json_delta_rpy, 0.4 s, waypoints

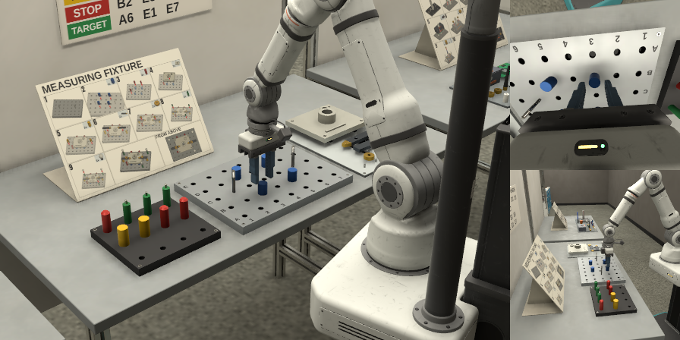R 482 -125 72, 0 0 -100, 26 97 0, 36. Camera -390 1185 949, 49 -72 -48, -83 -56 0

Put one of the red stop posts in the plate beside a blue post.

{"arm": {"position": {"x": 32.1, "y": 66.1, "z": 43.7}, "rotation": {"roll": 0.2, "pitch": -0.3, "yaw": 0.0}}}
